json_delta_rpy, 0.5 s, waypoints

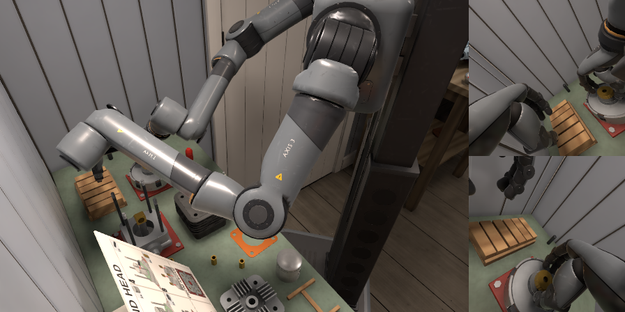R 541 140 78, 0 0 -100, 93 -36 0, 44, tips 17 16 123, 26 77 125, 6 77 124, -13 40 64. L 600 280 159, 13 -11 -99, -75 65 -17, 30, tips 17 -24 123, 26 -70 125, 6 -70 124, -13 -40 67. Base. Camera 103 783 743, 20 -72 -66, -97 -25 -2

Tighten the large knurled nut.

{"right": {"position": {"x": 0.5, "y": 0.2, "z": -0.4}, "rotation": {"roll": 0.0, "pitch": 0.0, "yaw": 9.8}, "thumb": {"thumb_x": -0.1, "thumb_y": -0.1, "thumb_z": -0.2}, "index": {"index_x": 0.4, "index_y": 0.0, "index_z": 0.0}, "middle": {"middle_x": 0.0, "middle_y": -0.3, "middle_z": 0.0}, "ring": {"ring_x": -0.1, "ring_y": -0.2, "ring_z": 1.9}}, "left": {"position": {"x": 0.0, "y": 0.0, "z": 0.1}, "thumb": {"thumb_x": 0.1, "thumb_y": 0.1, "thumb_z": 0.0}, "index": {"index_x": -0.3, "index_y": -0.1, "index_z": 0.0}, "middle": {"middle_x": 0.0, "middle_y": -0.1, "middle_z": 0.0}, "ring": {"ring_x": -0.5, "ring_y": 0.0, "ring_z": 0.1}}, "base": {"forward": -0.1, "left": 0.0, "turn_left": 0.0}}
